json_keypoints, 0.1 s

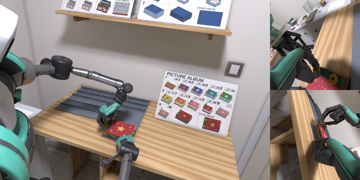R 477 123 1, 40 20 -89, 0 98 22, 0, tips 33 78 94, 29 109 121, 6 40 64, -10 37 59, -22 37 54. L 427 285 69, -4 -6 -100, 100 1 -4, 12, tips 16 -31 124, 23 -54 124, 6 -62 125, -10 -43 56, -22 -42 51. Base. Camera 171 -475 679, 42 78 -45, 89 -44 8
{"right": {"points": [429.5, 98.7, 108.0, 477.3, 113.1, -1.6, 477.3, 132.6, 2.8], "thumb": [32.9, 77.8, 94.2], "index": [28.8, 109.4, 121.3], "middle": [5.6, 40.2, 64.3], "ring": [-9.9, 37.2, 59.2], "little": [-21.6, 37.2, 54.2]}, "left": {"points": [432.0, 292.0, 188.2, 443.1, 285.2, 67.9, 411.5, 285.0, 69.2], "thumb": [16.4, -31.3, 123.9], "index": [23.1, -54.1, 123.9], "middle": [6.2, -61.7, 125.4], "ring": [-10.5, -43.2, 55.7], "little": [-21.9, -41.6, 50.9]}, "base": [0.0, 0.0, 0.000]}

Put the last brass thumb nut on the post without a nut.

{"right": {"points": [429.6, 99.5, 107.0, 477.5, 113.4, -2.6, 477.5, 132.9, 1.7], "thumb": [33.1, 78.0, 94.3], "index": [29.0, 108.5, 121.7], "middle": [5.7, 39.7, 64.3], "ring": [-10.0, 37.2, 59.1], "little": [-21.6, 37.1, 54.6]}, "left": {"points": [434.5, 278.4, 189.1, 447.3, 281.1, 68.7, 414.8, 275.3, 69.6], "thumb": [15.8, -30.4, 123.9], "index": [22.9, -54.7, 123.6], "middle": [6.3, -62.4, 125.2], "ring": [-10.7, -43.5, 55.5], "little": [-21.5, -41.5, 50.9]}, "base": [0.0, 0.0, -0.001]}
